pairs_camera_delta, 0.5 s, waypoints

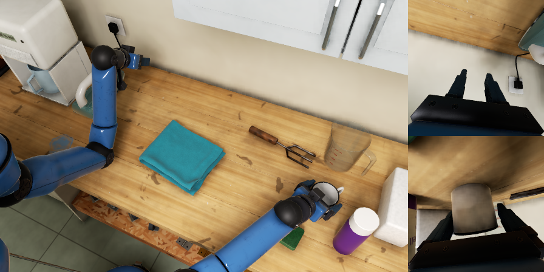R 369 184 1014, 68 -9 72, -60 -62 49, 94. L -230 -274 1191, 31 -18 93, -93 -26 26, 42. Camera 1001, -6 -58 -81

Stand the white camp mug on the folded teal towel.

R: position x=+1 y=+0 z=+0 grip=-23 | L: position x=+0 y=+0 z=+0
